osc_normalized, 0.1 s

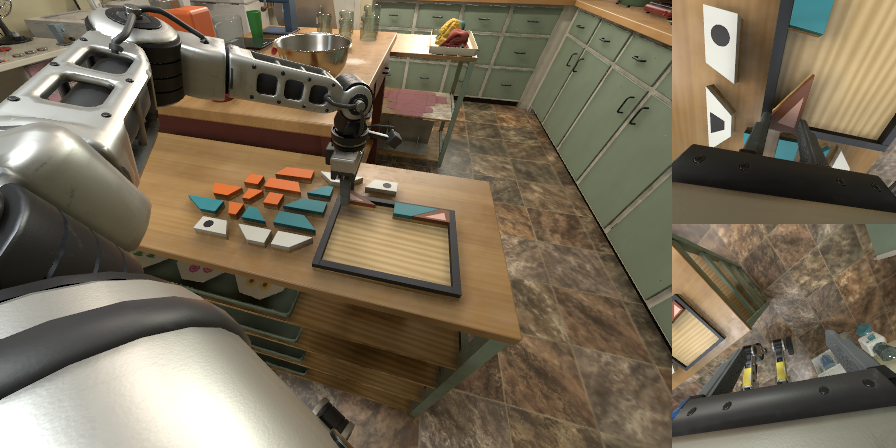R 479 -237 314, 0 0 -100, 0 -100 0, 110. L 482 323 55, 0 0 -100, -91 -42 0, 36. Base. Head 39 46. Camera 103 51 436, 54 44 -72, 63 -78 0

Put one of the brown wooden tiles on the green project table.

[0.000, 0.000, 0.000, 0.000, 0.000, 0.000, -1.00, -0.031, 0.031, 0.067, 0.000, 0.000, 0.000, 0.50, 0.000, 0.000, 0.000, 0.000, 0.000]
